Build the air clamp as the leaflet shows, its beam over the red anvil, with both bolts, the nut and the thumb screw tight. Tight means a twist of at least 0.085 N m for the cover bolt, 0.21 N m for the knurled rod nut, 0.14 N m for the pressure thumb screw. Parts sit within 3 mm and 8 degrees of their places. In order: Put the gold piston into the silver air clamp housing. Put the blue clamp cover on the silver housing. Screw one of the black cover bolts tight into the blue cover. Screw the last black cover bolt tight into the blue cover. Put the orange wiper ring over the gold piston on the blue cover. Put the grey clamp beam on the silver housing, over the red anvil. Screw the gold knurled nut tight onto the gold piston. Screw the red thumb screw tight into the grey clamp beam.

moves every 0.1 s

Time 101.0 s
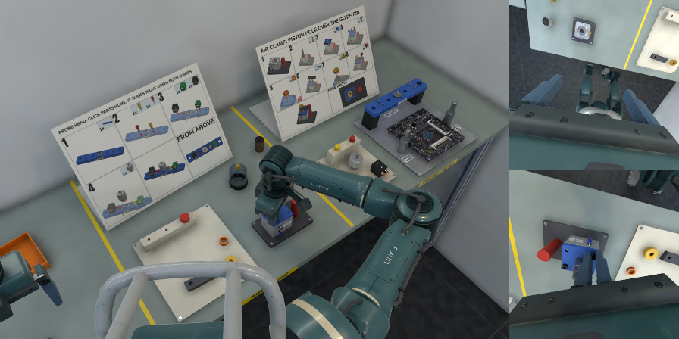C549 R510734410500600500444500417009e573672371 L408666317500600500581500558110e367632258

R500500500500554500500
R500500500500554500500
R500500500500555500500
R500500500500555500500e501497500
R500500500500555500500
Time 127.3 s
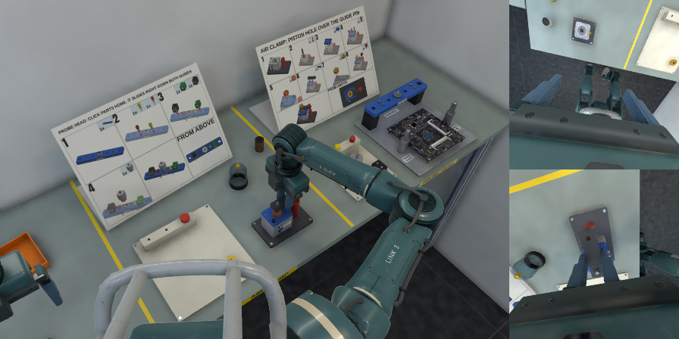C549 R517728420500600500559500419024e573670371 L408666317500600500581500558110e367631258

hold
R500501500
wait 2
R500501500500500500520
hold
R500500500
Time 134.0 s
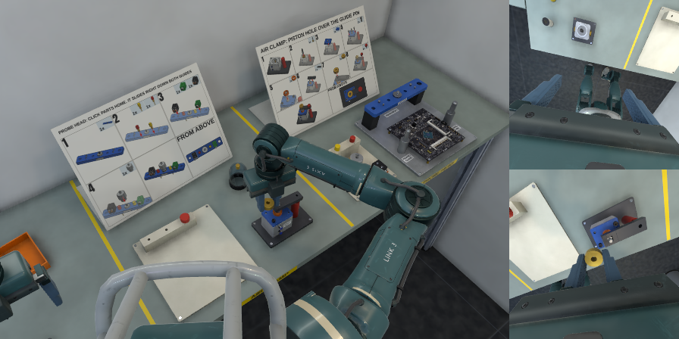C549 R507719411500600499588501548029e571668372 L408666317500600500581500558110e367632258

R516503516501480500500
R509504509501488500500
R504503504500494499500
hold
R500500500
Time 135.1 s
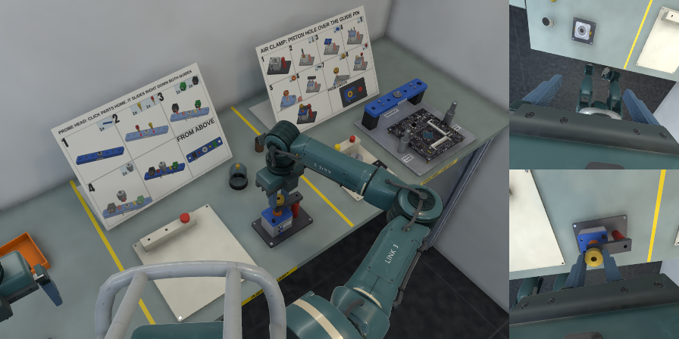C549 R512723416500600499576500565029e572669371 L408666317500600500581500558110e367632258

R500505500
R500501500500500500500
R500501501
hold
R500501500500504500500
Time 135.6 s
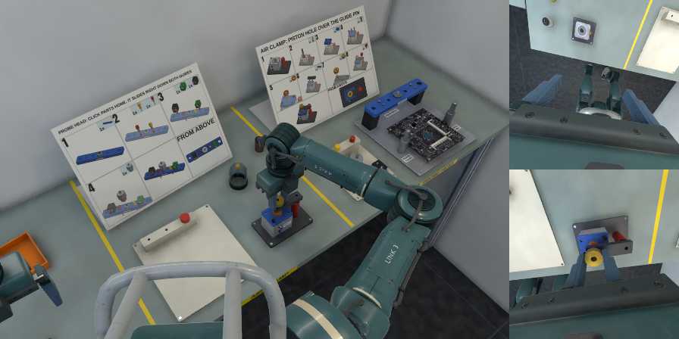C549 R512724416500600500575500566029e573669371 L408666317500600500581500558110e367632258

R500501500500524500500
R500501500500545500500
R500501500500553500500
R500501500500555500500e500498501
R500501501500556500500
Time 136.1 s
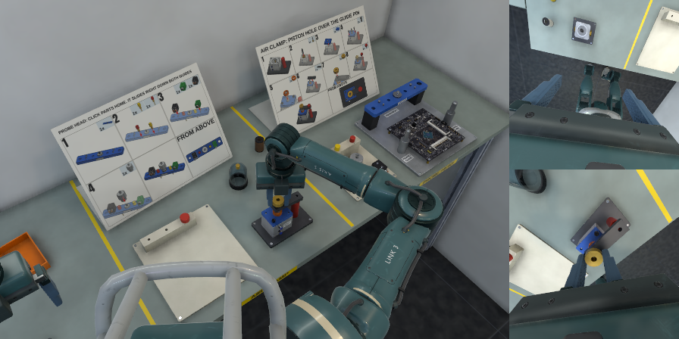C549 R512724416500600500600500495029e573669371 L408666317500600500581500558110e367632258

R500501501500556500500
R500501500500555500500
R501501500500555500500
R501501500500556500500
R501501500499556500500e500498501
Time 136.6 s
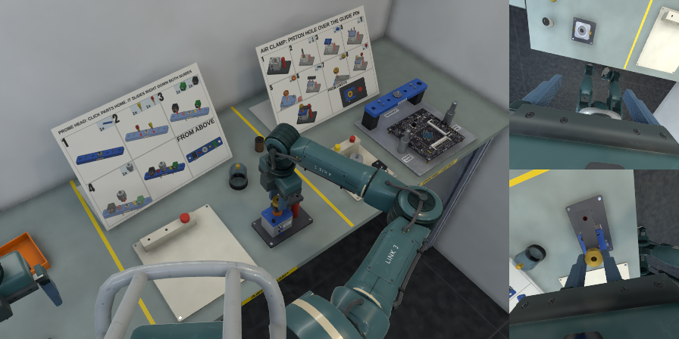C549 R512724417499600500545501411029e573670371 L408666317500600500581500558110e367632258

R501501500499556500500
R500502500499556499500
R501502500499556499500
R501502500500555500500
R501502500500555500500
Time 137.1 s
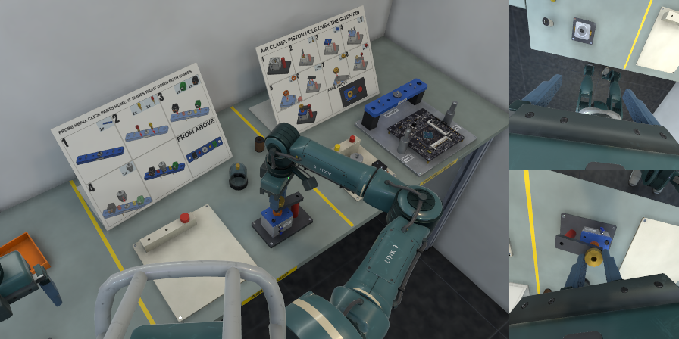C549 R512724417499600501445500417029e573670371 L408666317500600500581500558110e367632258

R501502500499556500500e500498501
R501502499499556500500
R500502499499556500500
R500502499499555499500
R500502499499555500500
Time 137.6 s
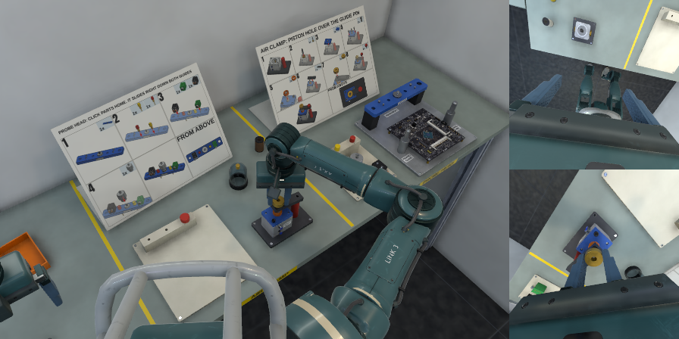C549 R512724417500600500400500507029e572669371 L408666317500600500581500558110e367632258

R500502499499555500500
R500502499499556500500e500498501
R500502499499555500500
R500502499500556500500
R500502499500556500500
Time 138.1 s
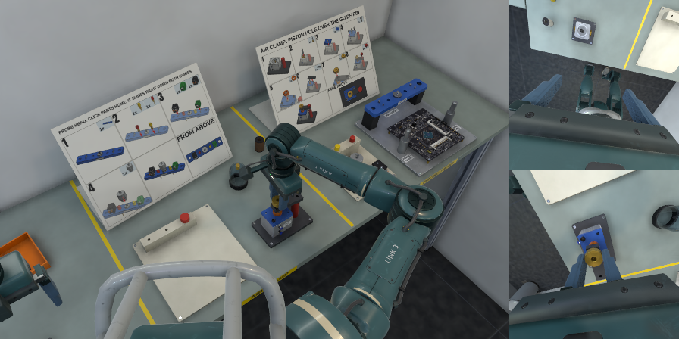C549 R512724417500600500457499590029e573669371 L408666317500600500581500558110e367632258

R500502500499552500500
R500502500499532500500
R500502500500511500500
hold
hold
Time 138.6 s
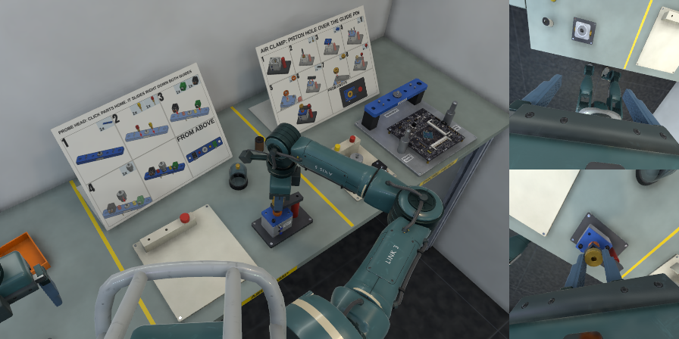C549 R512724417499600500506500600029e573670371 L408666317500600500581500558110e367632258

R500502500500499500514
R500502500500499500511
R499501500
hold
R499499500500496500500
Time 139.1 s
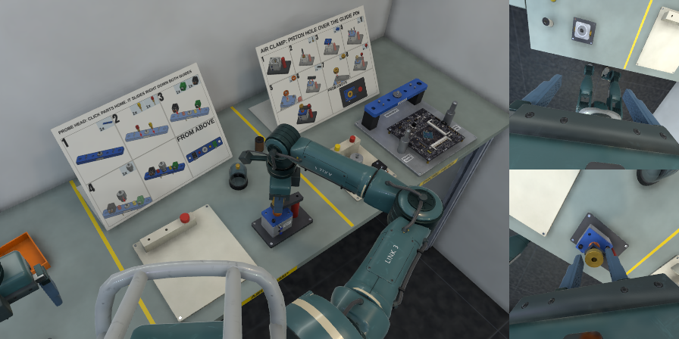C549 R512725417500600500504500600040e573670371 L408666317500600500581500558110e367632258

R500500500500477500500
R500500500500456500500
R500500500500446500500e500497501
R500499500501444500500
R500499500501444500500
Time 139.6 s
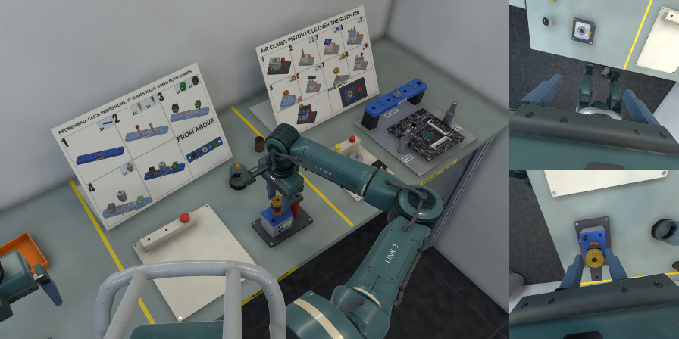C549 R512724417500600500426500568040e573669371 L408666317500600500581500558110e367632258

R500500500500445500500
R499500500500445500500
R499500500500445500500
R500500500500444500500
R501500500500444500500e501498500
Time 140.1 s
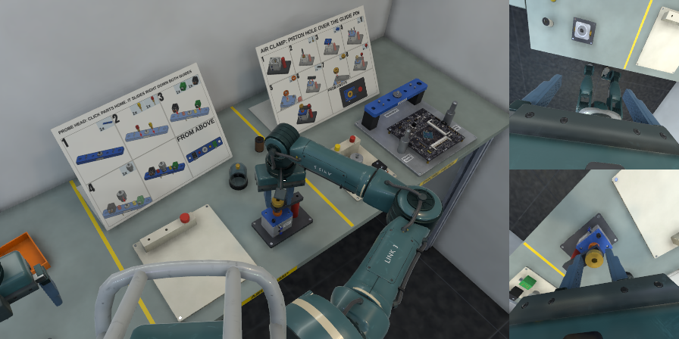C549 R512724417500600500405500470040e572670371 L408666317500600500581500558110e367632258

R500500500501445500500
R500500500501445500500
R500500500500445500500
R500500500500444500500
R500500500500444500500
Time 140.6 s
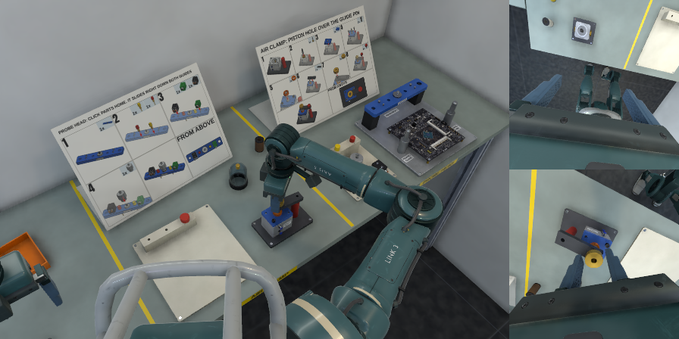C549 R512724417500600500479500402040e573670371 L408666317500600500581500558110e367632258

R500500500500445500500e500498501
R500500500500445500500
R500499500500444500500
R500500500500444500500
R500500500500444500500
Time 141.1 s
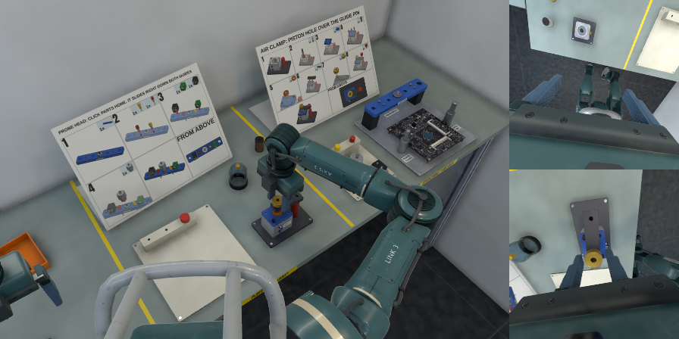C549 R512724417500600500575500433040e573669371 L408666317500600500581500558110e367632258

R500500500500445500500
R500500500500445500500e500498501
R500500500500444500500
R500499500500444500500
R500500500500445500500
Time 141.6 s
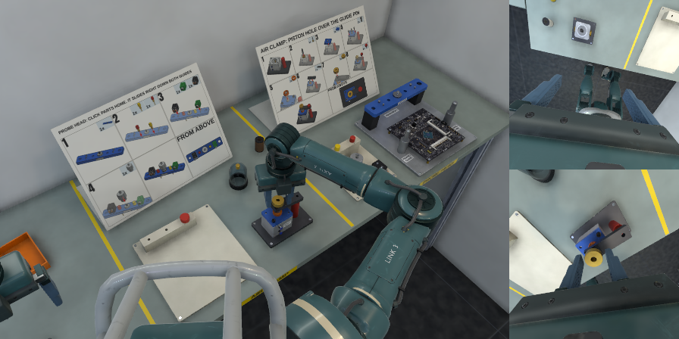C549 R512724417500600500595500532040e573669371 L408666317500600500581500558110e367632258

R500500500500449500500
R500500500500468500500
R500500500501489500500
hold
R500500500500500500500
hold
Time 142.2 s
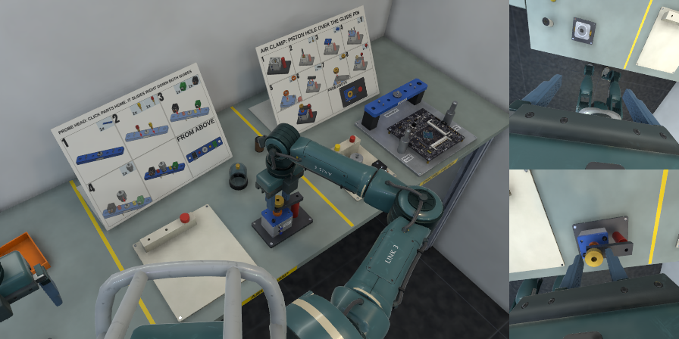C549 R512724417500600500575500566040e573670371 L408666317500600500581500558110e367632258

hold
R500500500500500500460
hold
hold
hold
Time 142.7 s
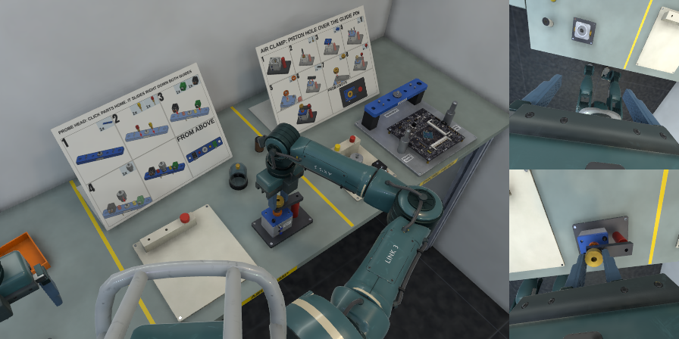C549 R512724417500600500575500566029e573670371 L408666317500600500581500558110e367632258

R500500500500504500500
R500500500500524500500
R500500500500545500500e500497501
R500500500500554500500
R500500500500555500500
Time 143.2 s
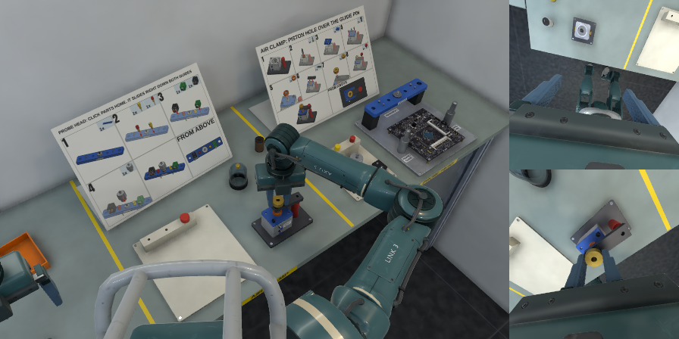C549 R512724417500600500600500505028e573669371 L408666317500600500581500558110e367631258

R501500500500555500500
R501500500500555500500
R501500500499556500500
R501500500499556500500
R500500500500556499500e500498501
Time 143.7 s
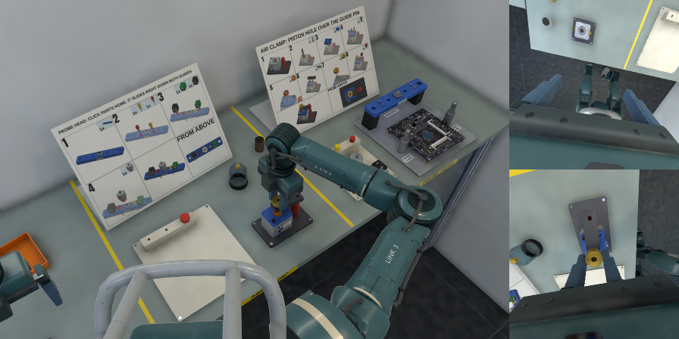C549 R512724417499600500554500416028e573670371 L408666317500600500581500558110e367632258

R500500500500556499500
R501500500500555500500
R501500500500555500500
R501500500499556500500
R500500500499556500500
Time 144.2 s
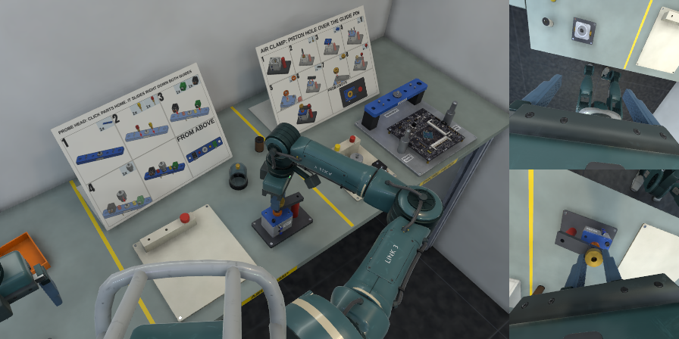C549 R512724417499600500454500411028e573670371 L408666317500600500581500558110e367632258

R500500499500555499500e500498501
R500500499500555499500
R500500499500556500500
R501500500499556500500
R500500500499555500500
